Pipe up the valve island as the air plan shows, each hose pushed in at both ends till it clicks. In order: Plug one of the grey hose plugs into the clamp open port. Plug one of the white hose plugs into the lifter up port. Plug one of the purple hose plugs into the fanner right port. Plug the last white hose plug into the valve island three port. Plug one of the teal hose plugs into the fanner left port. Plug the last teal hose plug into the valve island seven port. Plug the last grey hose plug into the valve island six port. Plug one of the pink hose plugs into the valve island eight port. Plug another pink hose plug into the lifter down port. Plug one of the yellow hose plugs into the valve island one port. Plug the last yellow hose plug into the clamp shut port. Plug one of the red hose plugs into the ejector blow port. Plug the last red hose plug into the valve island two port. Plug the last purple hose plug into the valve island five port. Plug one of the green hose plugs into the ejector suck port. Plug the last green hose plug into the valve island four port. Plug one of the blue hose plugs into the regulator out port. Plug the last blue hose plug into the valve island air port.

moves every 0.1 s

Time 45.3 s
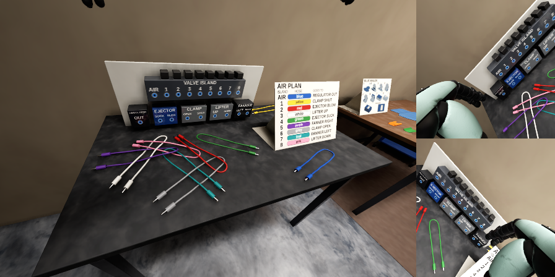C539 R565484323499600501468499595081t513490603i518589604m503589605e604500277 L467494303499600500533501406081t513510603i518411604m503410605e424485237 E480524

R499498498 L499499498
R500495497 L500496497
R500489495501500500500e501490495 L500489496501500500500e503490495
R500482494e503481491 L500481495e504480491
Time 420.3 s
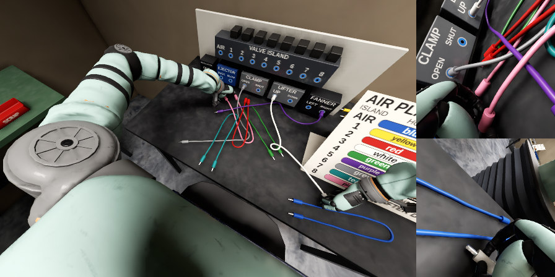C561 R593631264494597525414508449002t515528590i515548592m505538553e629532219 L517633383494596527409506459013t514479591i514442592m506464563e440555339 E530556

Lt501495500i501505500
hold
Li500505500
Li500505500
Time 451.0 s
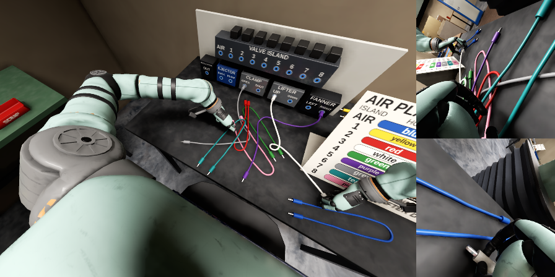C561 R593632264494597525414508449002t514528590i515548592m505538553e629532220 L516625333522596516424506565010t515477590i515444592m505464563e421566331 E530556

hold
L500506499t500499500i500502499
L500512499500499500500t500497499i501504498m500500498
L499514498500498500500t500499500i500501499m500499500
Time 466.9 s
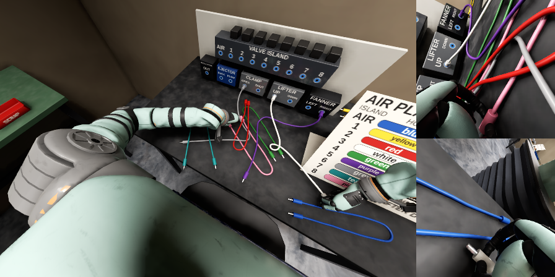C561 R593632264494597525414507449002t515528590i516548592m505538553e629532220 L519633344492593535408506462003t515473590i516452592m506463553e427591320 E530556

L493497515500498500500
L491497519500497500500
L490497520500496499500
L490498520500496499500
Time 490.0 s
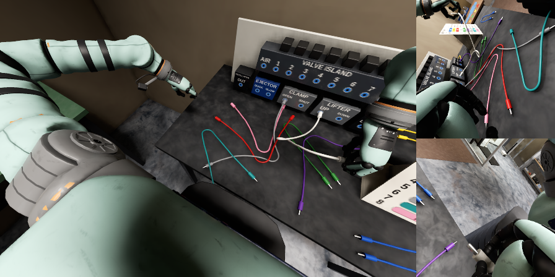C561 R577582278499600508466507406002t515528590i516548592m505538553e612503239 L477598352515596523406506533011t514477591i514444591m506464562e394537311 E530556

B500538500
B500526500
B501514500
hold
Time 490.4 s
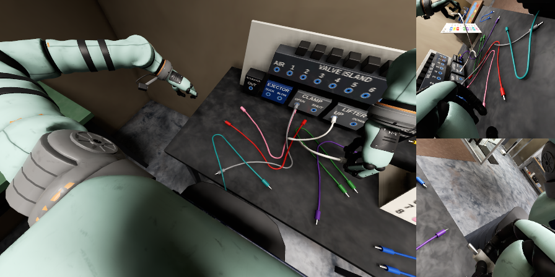C561 R578582278499600508466507406002t515528590i516548592m505538553e614503238 L478598351515596523406507533011t514477591i514444591m506464562e396537310 E530556

hold
hold
hold
hold
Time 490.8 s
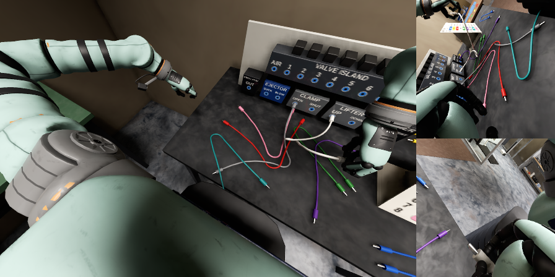C561 R577583278498600508466507406002t515528590i516548592m505538553e610503240 L476597352514596523406506533011t514477591i514444591m506464562e393537311 E530556

hold
hold
hold
hold
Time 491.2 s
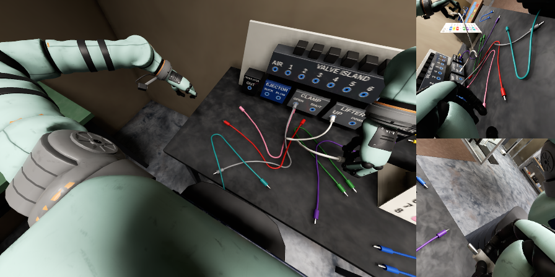C561 R577582278499600508466507406002t515528590i516548592m505538553e611503239 L477597352514596523406506533011t514477591i514444591m506464562e394537311 E530556

hold
hold
hold
hold
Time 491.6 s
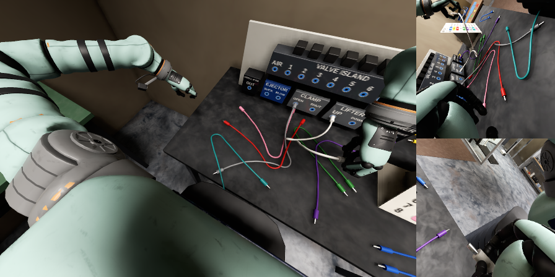C561 R577582278499600508466507406002t515528590i516548592m505538553e611503239 L477598352514596523406506533011t514477591i514444591m506464562e394537311 E530556

hold
hold
hold
hold
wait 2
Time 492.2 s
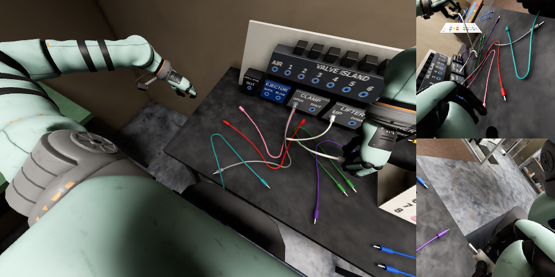C561 R577582278499600508466507406002t515528590i516548592m505538553e611503239 L477598352514596523406506533011t514477591i514444591m506464562e394537311 E530556

hold
hold
hold
hold
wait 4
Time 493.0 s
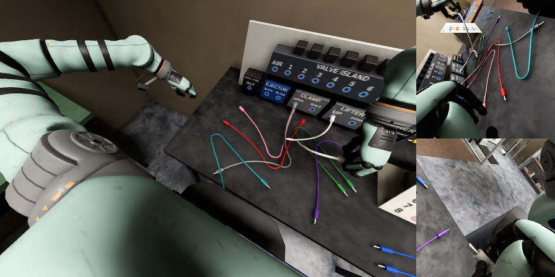C561 R577582278499600508466507406002t515528590i516548592m505538553e611503239 L477598352514596523406506533011t514477591i514444591m506464562e394537311 E530556

hold
hold
hold
hold
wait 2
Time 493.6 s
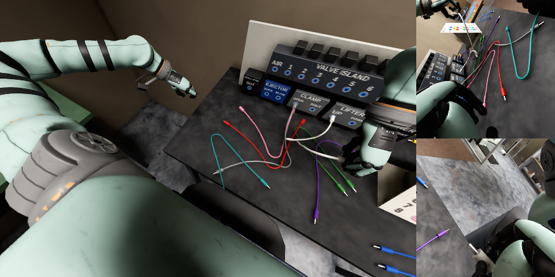C561 R577582278499600508466507406002t515528590i516548592m505538553e611503239 L477598352514596523406506533011t514477591i514444591m506464562e394537311 E530556

hold
hold
hold
hold
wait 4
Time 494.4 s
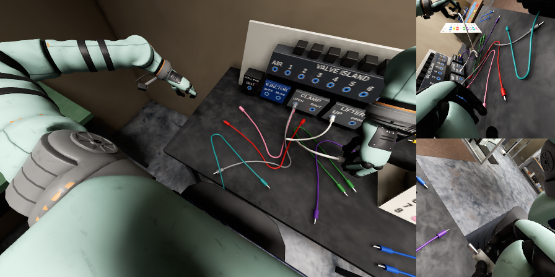C561 R577582278499600508466507406002t515528590i516548592m505538553e611503239 L477598352514596523406506533011t514477591i514444591m506464562e394537311 E530556

hold
hold
hold
hold
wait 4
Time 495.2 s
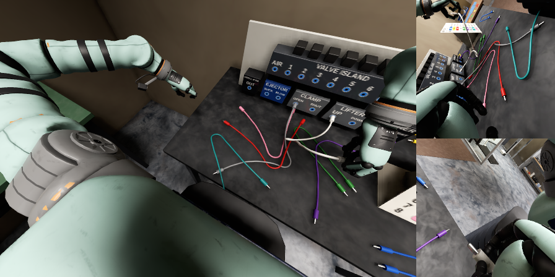C561 R577582278499600508466507406002t515528590i516548592m505538553e611503239 L477598352514596523406506533011t514477591i514444591m506464562e394537311 E530556

hold
hold
hold
hold
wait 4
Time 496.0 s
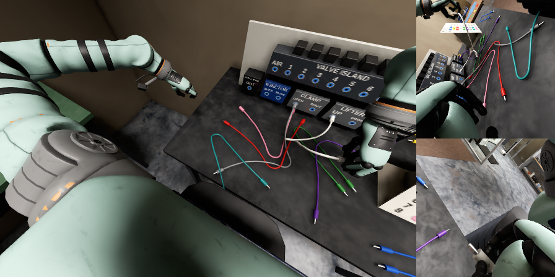C561 R577582278499600508466507406002t515528590i516548592m505538553e611503239 L477598352514596523406506533011t514477591i514444591m506464562e394537311 E530556

hold
hold
R496495504502496500500
R492490511503492499500
R488487517504488498500
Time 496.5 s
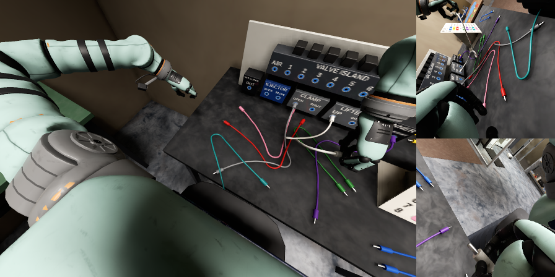C561 R575580282499599511474510404002t515528590i516548592m505538553e609502242 L477597352514596523406506533011t514477591i514444591m506464562e393537311 E530556

R486486520506485498500
R487488522507484499500
R489490522506484499500
R492491522506484498500
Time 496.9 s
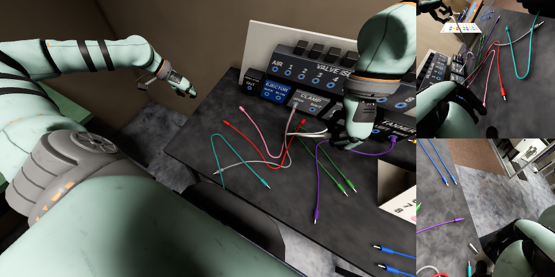C561 R569575293498598519499519402002t515528590i516548592m505538553e602499248 L477598352514596523406506533011t514477591i514444591m506464562e394537311 E530556

R494493521507483498500
R495495521507483498500
R497496521507484498500
R500496519507484499500
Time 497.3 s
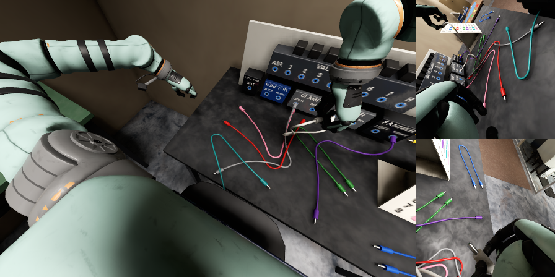C561 R567574303495596527524528407002t515528590i516548592m505538553e595497253 L477598352514596523406506533011t514477591i514444591m506464562e394537311 E530556

R503497518506484499500
R506498518506484500500
R508500518507484502500
R509503517507485503500
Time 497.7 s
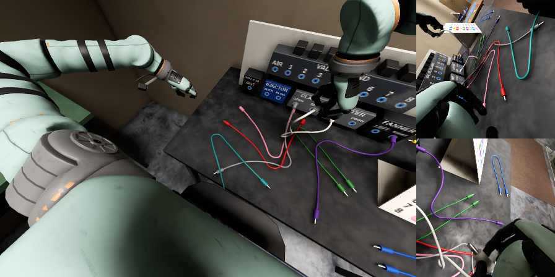C561 R569574313485593534546536419002t515529590i516548592m505538553e595498255 L477598352514596523406506533011t514477591i514444591m506464562e394537311 E530556

R510506518507485504500
R512510519506485505500
R513512520506485506500
R513514521506485506500
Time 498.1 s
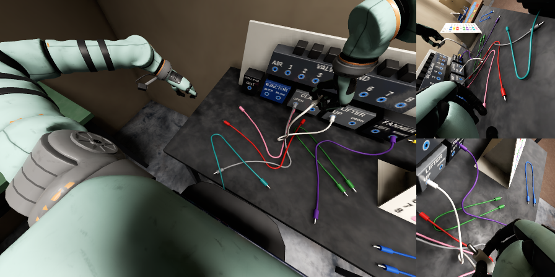C561 R573579322470588536560547435002t515529590i516548592m505538553e598503256 L477597352514596523406506533011t514477591i514444591m506464562e394537311 E530556

R514516522506485505500
R515517522506485505500
R515517522506487504500
R513516520504493503500
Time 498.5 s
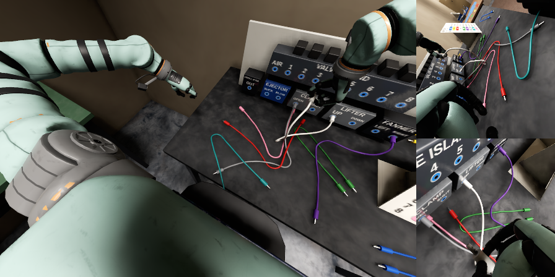C561 R579587333456583534568555452002t515529590i516548592m505538553e601513259 L477597352514596523406506533011t514477591i514444591m506464562e393537311 E530556

R512515518
R510512514
R506509509
R503505504
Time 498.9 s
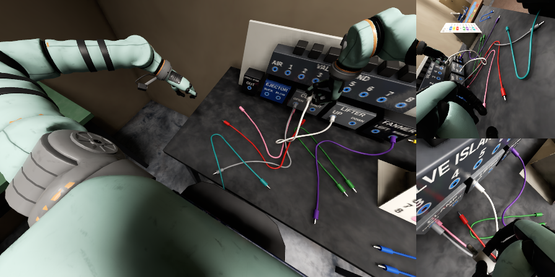C561 R582592339455583534568556453002t515529590i516548592m505538553e600519263 L477598352514596523406506533011t514477591i514444591m506464562e394537311 E530556

hold
hold
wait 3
R500498499
hold
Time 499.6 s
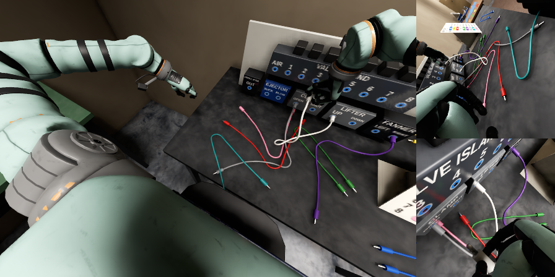C561 R583592339456583535568556453002t515529590i516548592m505538553e600520264 L477597352514596523406506533011t514477591i514444591m506464562e394537311 E530556

hold
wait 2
R503499503
R506499509
R509499513501499499500
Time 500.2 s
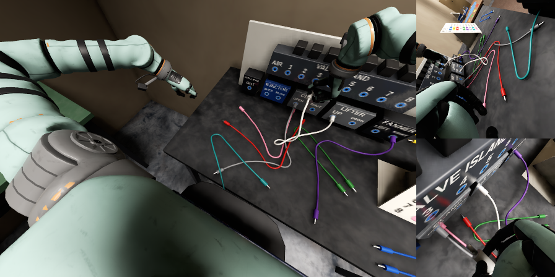C561 R584592342456583535568556453002t515529590i516548592m505538553e598521265 L477597352514596523406506533011t514477591i514444591m506464562e394537311 E530556

R511499516
R512499518501499500500
R512499517501499500500
R508499513
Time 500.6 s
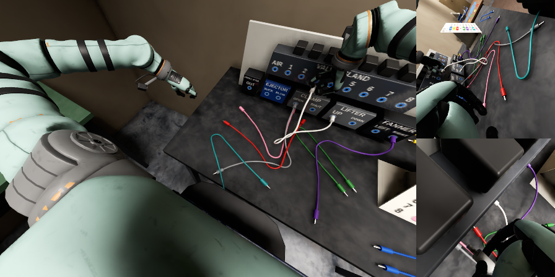C561 R589592350455583535569556455002t515529590i516548592m505538553e593527271 L477598352514596523406506533011t514477591i514444591m506464562e394537311 E530556

R505499508
hold
R501498499t503517490i503484489
hold
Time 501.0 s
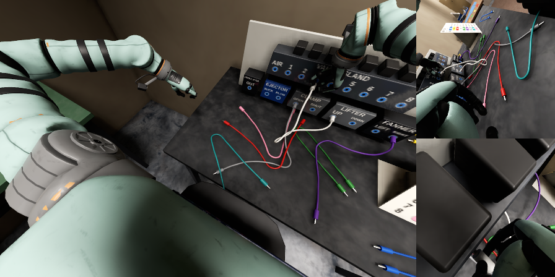C561 R590592352456582535569556455002t515529590i516548592m505538553e590529273 L477597352514596523406506533011t514477591i514444591m506464562e394537311 E530556

hold
hold
hold
hold
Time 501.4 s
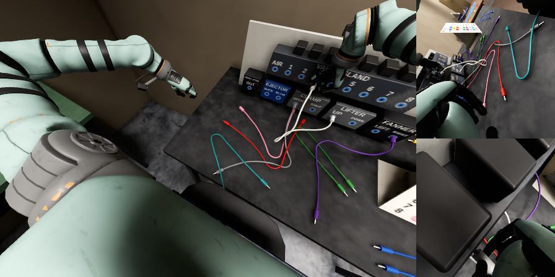C561 R590592352456582535569556455002t515529589i515548592m505538553e590529273 L477598352514596523406506533011t514477591i514444591m506464562e394537311 E530556

hold
hold
hold
hold
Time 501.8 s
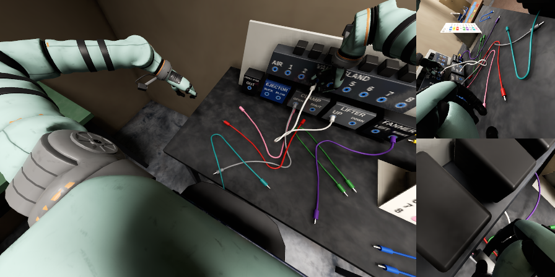C561 R590592352456582535569556455001t515529589i515548592m505538553e590529273 L477597352514596523406506533011t514477591i514444591m506464562e394537311 E530556

hold
Rt502516491
hold
hold
hold
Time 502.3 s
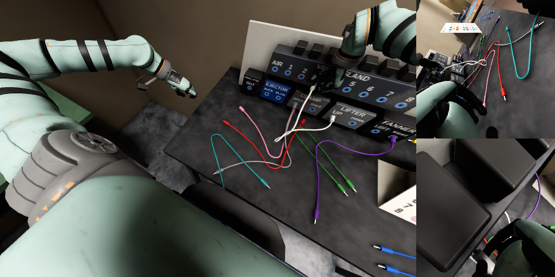C561 R590592352456582535569556455001t515529589i515548592m505538553e590529273 L477597352514596523406506533011t514477591i514444591m506464562e394537311 E530556

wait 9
Rt502515492
hold
hold
hold
Rt502515493i503483488
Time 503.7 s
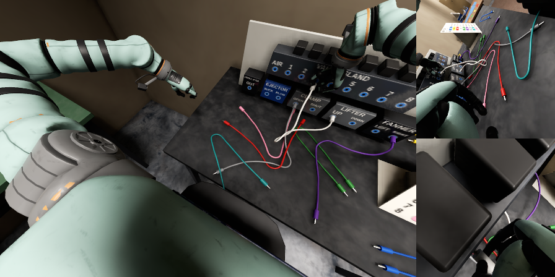C561 R590592352456582535569556455001t515529589i515548592m505538553e590529273 L477597352514596523406506533011t514477591i514444591m506464562e394537311 E530556

hold
hold
hold
hold
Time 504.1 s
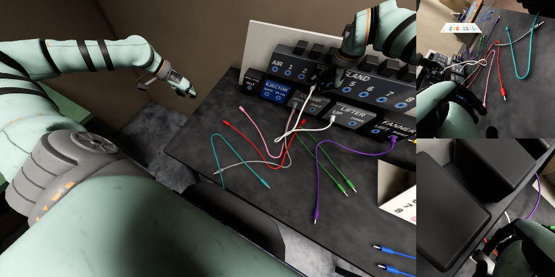C561 R590592352456582535569556455001t515529589i516548593m505538553e590529273 L477597352514596523406506533011t514477591i514444591m506464562e394537311 E530556

hold
hold
hold
hold
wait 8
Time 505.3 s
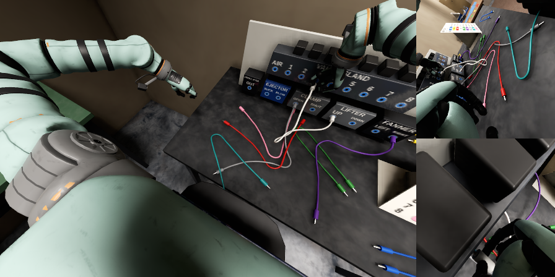C561 R590592352456582535569556455001t514529589i516548593m505538553e590529273 L477597352514596523406506533011t514477591i514444591m506464562e394537311 E530556

hold
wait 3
Rt503515493i503483487
hold
hold
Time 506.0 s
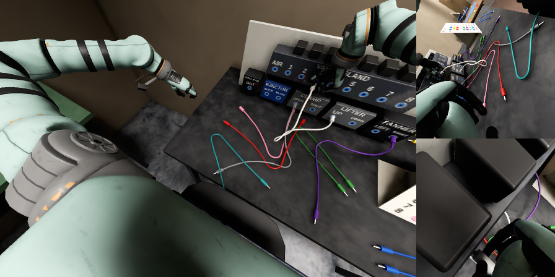C561 R590592352456582535569556455002t515529590i515548592m505538553e590529273 L477597352514596523406506533011t514477591i514444591m506464562e394537311 E530556

hold
hold
hold
R501498499
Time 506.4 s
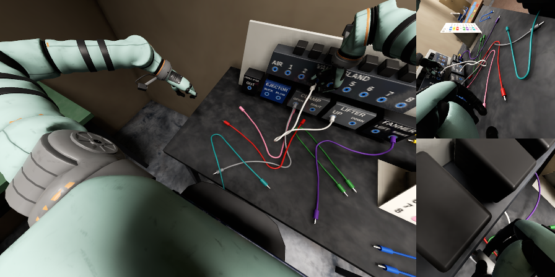C561 R590592352456582535569556455002t515529590i515548592m505538553e590529273 L477597352514596523406506533011t514477591i514444591m506464562e394537311 E530556

R502498500
R502499500
R501499500
hold
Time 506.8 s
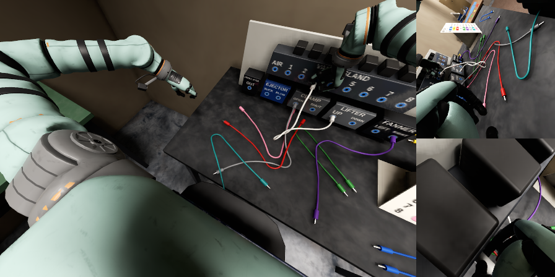C561 R591592353456582535569556455002t515529590i515548592m505538553e589531274 L477597352514596523406506533011t514477591i514444591m506464562e394537311 E530556

R501498499
R501499500
R502499500
hold
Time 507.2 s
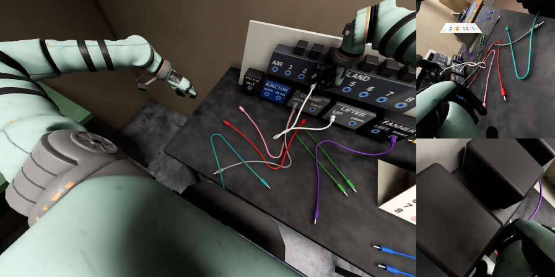C561 R591592354456582535569556455002t515529590i515548592m505538553e588532275 L477598352514596523406506533011t514477591i514444591m506464562e394537311 E530556

R502498500
hold
R500499498
hold
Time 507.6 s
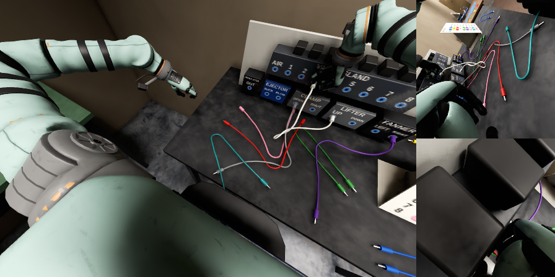C561 R592592354456582535569556455002t515529590i515548592m505538553e587532275 L477597352514596523406506533011t514477591i514444591m506464562e394537311 E530556

hold
hold
hold
hold
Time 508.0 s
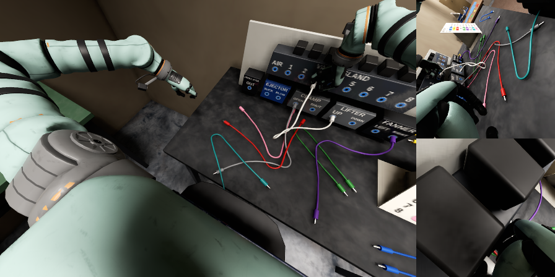C561 R592592354456582535569556455002t515529590i515548592m505538553e587532275 L477597352514596523406506533011t514477591i514444591m506464562e394537311 E530556

hold
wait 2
R501498498
R501498499
R502499500
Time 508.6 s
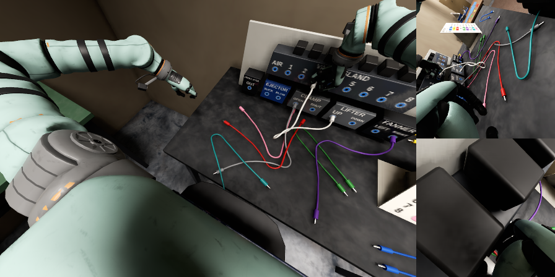C561 R592592355456582535569556455002t515529590i515548592m505538553e587532275 L477597352514596523406506533011t514477591i514444591m506464562e394537311 E530556

R502499501
R502498501
R502498501
R502498500
